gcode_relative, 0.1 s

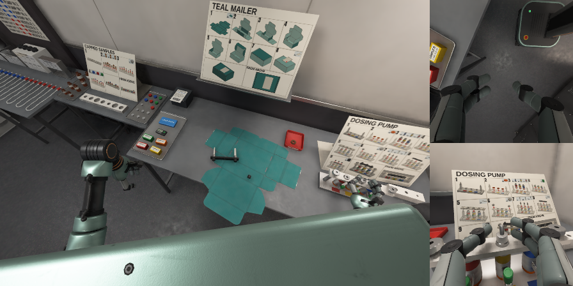R 278 -695 128, 79 -62 0, -62 -79 3, 31, tips 0 -25 145, 12 24 147, -12 24 147. L 402 299 160, 0 0 -100, -100 0 0, 37, tips 0 28 146, 12 -26 147, -12 -26 146. Base. Head -7 57. Camera 121 -10 807, 54 -7 -84, -13 -99 0

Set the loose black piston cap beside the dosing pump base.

T1 G91 G1 X-5.3 Y6.0 Z1.9 A0.0 B0.0 C0.0 S31.2
T2 G91 G1 X0.0 Y0.0 Z0.0 A0.0 B0.0 C0.0 S36.9
